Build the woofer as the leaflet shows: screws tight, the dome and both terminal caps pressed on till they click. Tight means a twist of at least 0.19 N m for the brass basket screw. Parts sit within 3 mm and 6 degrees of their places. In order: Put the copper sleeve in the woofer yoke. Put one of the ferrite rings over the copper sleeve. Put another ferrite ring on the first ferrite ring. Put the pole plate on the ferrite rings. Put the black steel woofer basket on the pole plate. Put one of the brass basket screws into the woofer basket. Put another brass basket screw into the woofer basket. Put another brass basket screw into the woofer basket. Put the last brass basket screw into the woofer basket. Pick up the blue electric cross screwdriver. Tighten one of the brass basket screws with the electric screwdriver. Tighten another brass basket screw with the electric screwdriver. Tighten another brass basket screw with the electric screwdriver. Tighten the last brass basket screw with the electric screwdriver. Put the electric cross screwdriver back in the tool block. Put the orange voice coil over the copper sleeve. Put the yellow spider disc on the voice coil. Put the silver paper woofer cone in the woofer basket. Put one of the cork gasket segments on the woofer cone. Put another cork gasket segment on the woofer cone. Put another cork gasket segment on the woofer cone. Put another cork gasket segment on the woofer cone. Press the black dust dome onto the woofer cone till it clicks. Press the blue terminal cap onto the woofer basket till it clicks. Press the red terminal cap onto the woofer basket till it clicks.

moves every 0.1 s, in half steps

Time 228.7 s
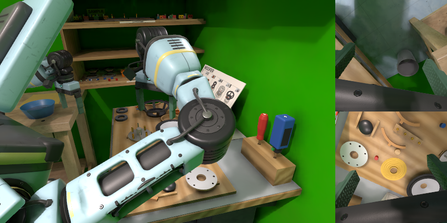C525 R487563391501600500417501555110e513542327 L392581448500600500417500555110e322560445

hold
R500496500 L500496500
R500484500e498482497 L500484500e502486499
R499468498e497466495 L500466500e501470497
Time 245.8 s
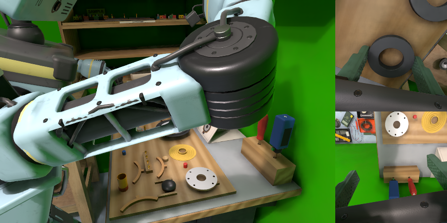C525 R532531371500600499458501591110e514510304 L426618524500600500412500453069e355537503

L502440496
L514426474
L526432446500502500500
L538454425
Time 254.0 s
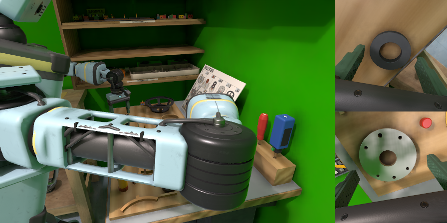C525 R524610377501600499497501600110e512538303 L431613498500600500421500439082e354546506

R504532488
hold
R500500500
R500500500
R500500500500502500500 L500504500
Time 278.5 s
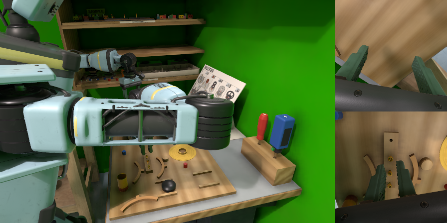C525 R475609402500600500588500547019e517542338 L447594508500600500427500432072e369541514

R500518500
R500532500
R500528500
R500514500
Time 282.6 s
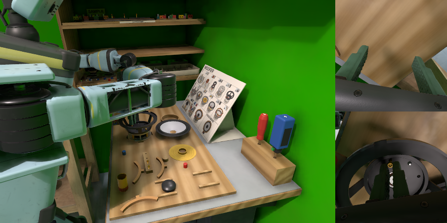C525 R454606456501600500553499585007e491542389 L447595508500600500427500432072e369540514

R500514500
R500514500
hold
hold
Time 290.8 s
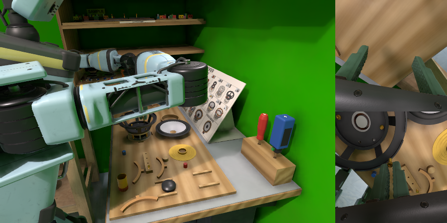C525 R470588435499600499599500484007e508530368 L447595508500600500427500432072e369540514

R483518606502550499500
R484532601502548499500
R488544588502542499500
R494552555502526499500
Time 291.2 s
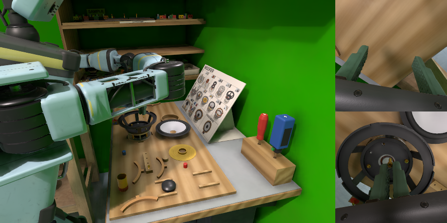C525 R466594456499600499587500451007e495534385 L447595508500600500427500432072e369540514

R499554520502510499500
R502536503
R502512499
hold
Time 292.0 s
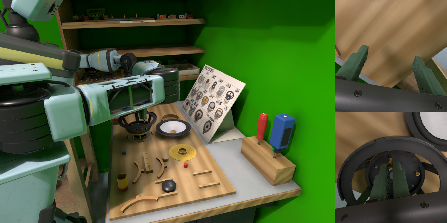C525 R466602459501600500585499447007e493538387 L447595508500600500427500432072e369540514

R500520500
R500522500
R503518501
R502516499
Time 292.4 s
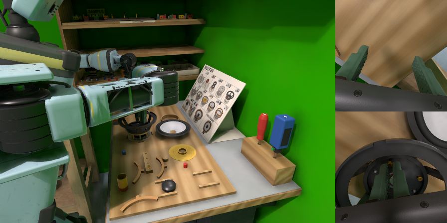C525 R466606459501600500585499447007e493540387 L447595508500600500427500432072e369540514

R500514500
R500510500
hold
hold
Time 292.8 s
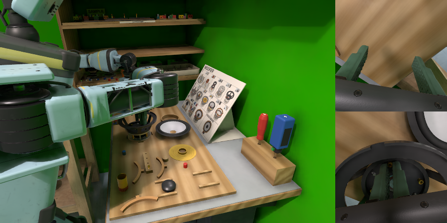C525 R466608459501600500585499447007e493541387 L447594508500600500427500432072e369540514

R500502500500500500514
R500502500500500500505
R500502500
hold
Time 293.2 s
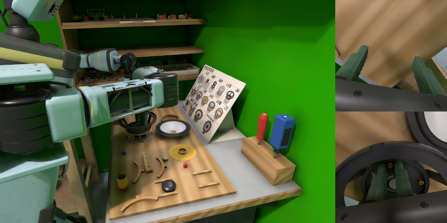C525 R466608459501600500585499447012e493541387 L447595508500600500427500432072e369540514

hold
hold
R500484500
R500454500
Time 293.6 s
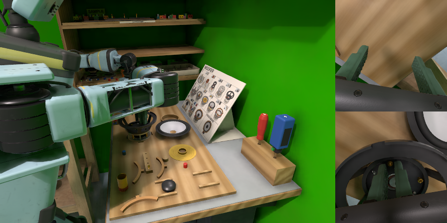C525 R466605459501600500585499447012e493541387 L447595508500600500427500432072e369540514

R501428494
R503412483
R508424458500500500506
R514456425
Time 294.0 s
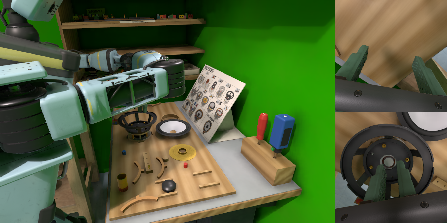C525 R467589452502600501585499447018e497531383 L447595508500600500427500432072e369540514

R518488403
R521508396
R519518397498500501500
R519522397
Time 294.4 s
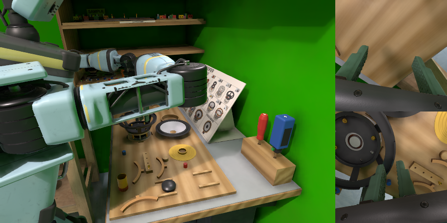C525 R471591430501600501585499447018e509531366 L447595508500600500427500432072e369540514

R519522397e538504411
R518522395
R518520395
R519522397498500501500
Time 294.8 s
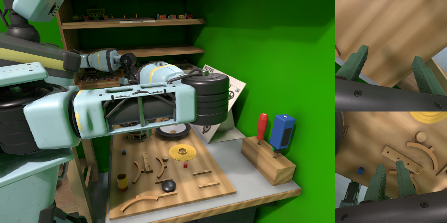C525 R476595408501600501585500447018e516532345 L447594508500600500427500432072e369541514

R519532400
R517544408
R512550433498500501500
R506556467e498522470
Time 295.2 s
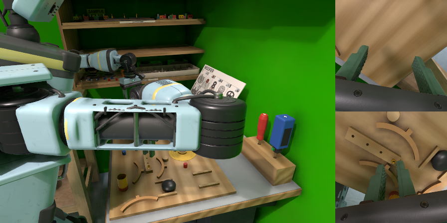C525 R479604391500600500585500447018e518538326 L447594508500600500427500432072e369541514

R502544492
R501520502
hold
R500500500
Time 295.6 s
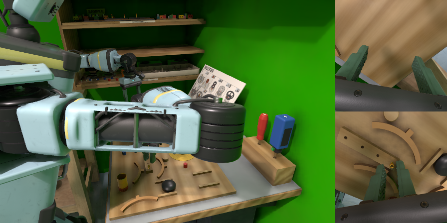C525 R479609391500600500585500447018e518540325 L447595508500600500427500432072e369541514

hold
R500510500
R500526500
R500530500
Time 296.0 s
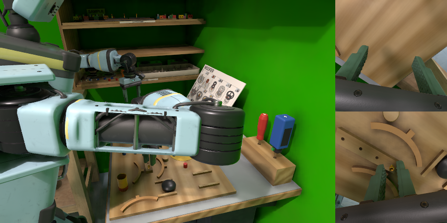C525 R479612390500600500585500447018e517541325 L447595508500600500427500432072e369541514

R500520500
R500510500
hold
hold
R500500500500500500482
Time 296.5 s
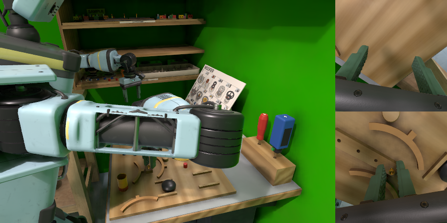C525 R479614391500600500585500447018e517543326 L447595508500600500427500432072e369541514

hold
hold
hold
hold
hold
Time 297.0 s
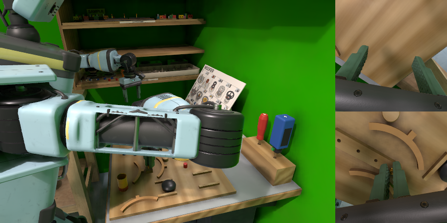C525 R479614390500600500585500447008e517543326 L447595508500600500427500432072e369541514

R500468500
R499436503
R493416515
R485414532e502450535
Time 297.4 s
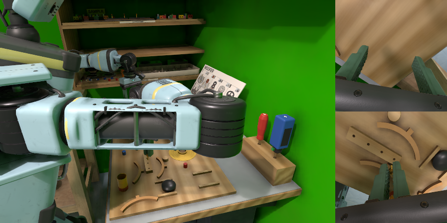C525 R478600393500600500585500447008e518537326 L447594508500600500427500432072e369541514

R475430559e499456569
R464454583e492472598
R459472596e484486611
R459478599e475490609
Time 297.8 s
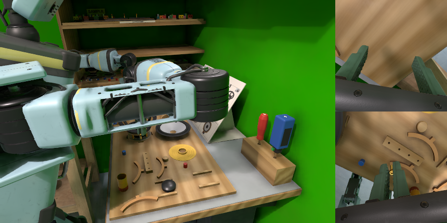C525 R470591411500600499585500447008e516530345 L447595508500600500427500432072e369540514

R459482599e469492604
R459486599e463492598
R457488600
R459496596
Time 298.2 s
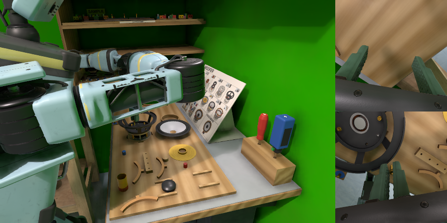C525 R461588432500600499585499447008e508529368 L447595508500600500427500432072e369541514

R466526581
R474554561
R487566533
R498560511
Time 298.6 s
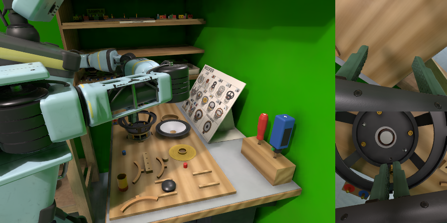C525 R456598443500600499585500447008e500534380 L447595508500600500427500432072e369541514

R503536501
hold
hold
hold
R498502501499500498500
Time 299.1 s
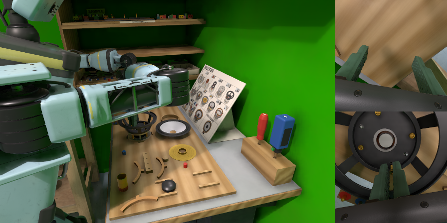C525 R456601443500600500585500447008e500537380 L447594508500600500427500432072e369540514

R497506502498500494500
R497512502
R500520500
R502522499
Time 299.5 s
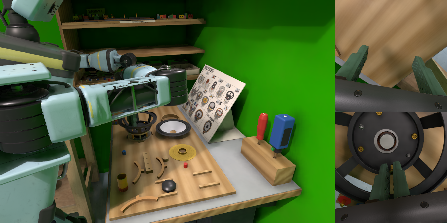C525 R456604444503600499585497447008e498538381 L447595508500600500427500432072e369541514

R502520499
R502516499
R500514500
R500508500
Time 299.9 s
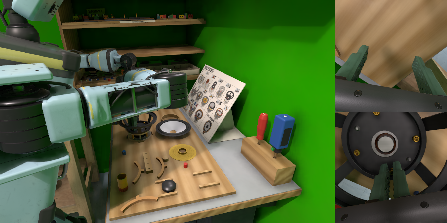C525 R456608443503600499585497447008e498540381 L447595508500600500427500432072e369541514

hold
hold
R500500500500500500514
R500500500500500500504
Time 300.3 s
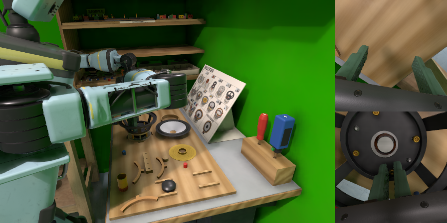C525 R456608443503600499585497447013e498540381 L447595508500600500427500432072e369541514

hold
hold
R500482500 L502500492494492499468
R502452499 L507498475483478497500
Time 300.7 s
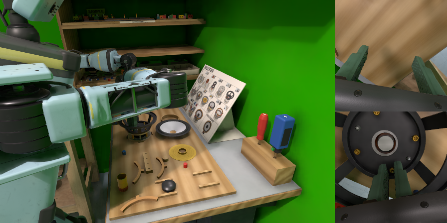C525 R456605443503600499585497447012e498539381 L448594507501600497430498428065e369541514

R520434491500490500500 L512498460472464498500
R550434478501474497500 L514496449463454499500
R579444467499460496540 L518496444460450501500
R592458461499452496540 L518494442459448504500
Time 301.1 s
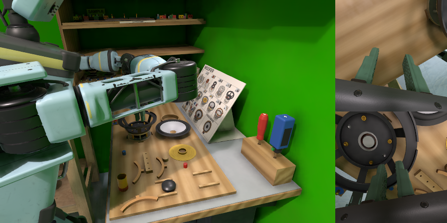C525 R469592438505600500594495467023e504531374 L451594496506596471458476412040e369543514

R597468458498450494540 L516494443458450509500
R599472457498450494528 L516492445456452513500
R600474458498450494500e529476429 L516494443455454516500
R600474458497450492500 L516492443455454519500
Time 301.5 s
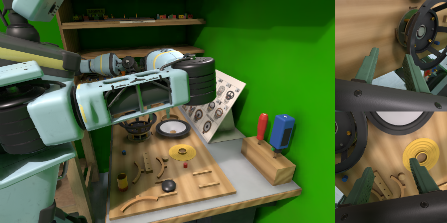C525 R490586429509600502599491504058e512527358 L455592483512583445494445416040e370548513

R600472458495448493500 L515492451458460519500e501512497
R600472458495448493500 L511494463467472515500
R600474458495450493500 L507496475478484510500
R599474457494450492500
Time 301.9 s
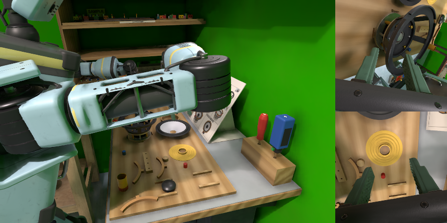C525 R512580419513599502590487541058e516524343 L457591476515571431516429431040e370550512

R599472457494448492500 L501500497498498501500
R599474457494448492500
R600474458494450492500 L498500501
R600472458492450491500
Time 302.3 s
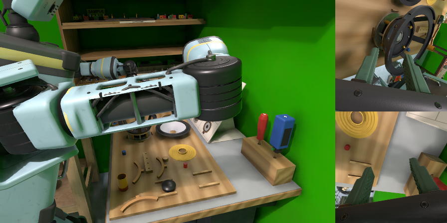C525 R534574410517598504568485572058e517523332 L457591476516571431516429431040e370550512

R600472458492450491500
R600474458492450491500
R600474458492450491500e498488479
R599474457492450491500
